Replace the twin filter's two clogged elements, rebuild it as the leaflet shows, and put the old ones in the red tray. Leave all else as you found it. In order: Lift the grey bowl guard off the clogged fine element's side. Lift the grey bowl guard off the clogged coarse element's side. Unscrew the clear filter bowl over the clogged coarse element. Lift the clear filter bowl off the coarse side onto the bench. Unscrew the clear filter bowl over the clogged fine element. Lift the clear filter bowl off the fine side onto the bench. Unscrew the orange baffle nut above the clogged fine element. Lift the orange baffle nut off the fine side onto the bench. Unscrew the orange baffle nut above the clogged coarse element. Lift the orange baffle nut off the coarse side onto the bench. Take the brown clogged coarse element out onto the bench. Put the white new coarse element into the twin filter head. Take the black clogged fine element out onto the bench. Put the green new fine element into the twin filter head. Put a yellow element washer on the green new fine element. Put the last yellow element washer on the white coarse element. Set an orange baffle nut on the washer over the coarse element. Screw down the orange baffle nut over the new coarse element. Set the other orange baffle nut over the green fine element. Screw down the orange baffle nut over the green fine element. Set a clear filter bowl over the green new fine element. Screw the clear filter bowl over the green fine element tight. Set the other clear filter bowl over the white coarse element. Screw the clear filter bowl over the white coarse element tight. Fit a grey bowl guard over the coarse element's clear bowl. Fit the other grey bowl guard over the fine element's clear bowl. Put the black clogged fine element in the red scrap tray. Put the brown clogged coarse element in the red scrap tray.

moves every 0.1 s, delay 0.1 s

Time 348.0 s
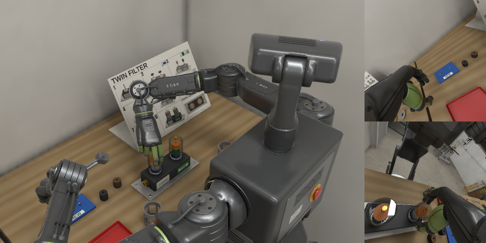C538 R477727490500600499547499412056t515511625i524582626m506583626r490541563l478540556e534668511 L419710425500600500571500430035t515478624i524428625m507428626r490460566l479461560e442662331

R502498500501446500500r500500502l500500502
R502499500501446500500e476487474
R502499500501447500500r500500501
R502498500501447500500l501500501
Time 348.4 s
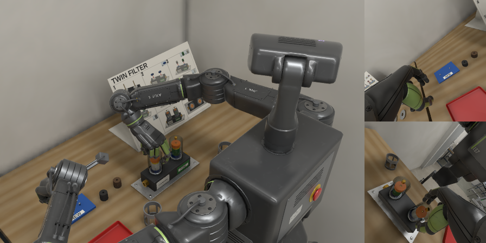C538 R477727490500600499598500482056t515511625i524582626m506583626r490541565l478540559e524663501 L420710425500600500571500430035t515478624i524428625m507428626r490460566l479461560e442662331

R502499500501447500500e497498496 Le500501501
R502499501501447500500
R502499501500447500500
R501498500500447500500
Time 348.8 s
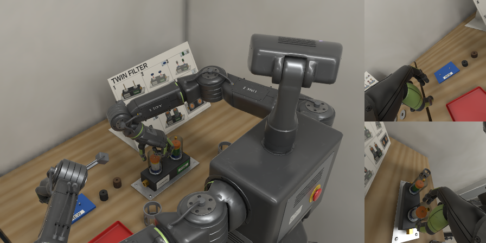C538 R478727491500600500582500557056t515511625i524582626m506583626r490541566l479540559e525660502 L420710425500600500571500430035t515478624i524428625m507428626r490460566l479461560e442662331

R501499500500447500500
R501499500500448500500
R502499500500448500500
R502499500500448501500
